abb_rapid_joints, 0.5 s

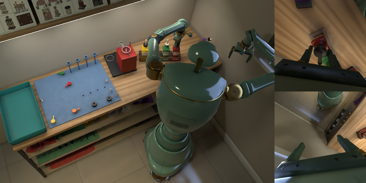R joints 125 57 -94 114 -112 127 -166, 397 -261 1186, 0 0 -100, 0 100 0, 110. L joints 86 22 -81 60 114 -109 146, 602 181 966, 0 0 -100, -96 29 0, 49. Torso joints 353. Base. Camera -911 81 2451, 53 15 -83, 32 -95 4
T_ROB_R: MoveAbsJ [125.4,56.9,-94.4,114.4,-112.2,126.9,-165.8], vmax, fine, tool0;
T_ROB_R: g_MoveTo 110.0;
T_ROB_L: MoveAbsJ [85.9,22.0,-81.4,60.0,114.1,-108.7,145.5], vmax, fine, tool0;
T_ROB_L: g_MoveTo 49.0;
Set_torso [353.0];
Set_base [0.0,0.0,0.0];

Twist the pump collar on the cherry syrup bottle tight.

T_ROB_L: MoveAbsJ [83.1,21.9,-75.7,60.6,111.4,-112.3,102.2], vmax, fine, tool0;
T_ROB_L: g_MoveTo 31.0;
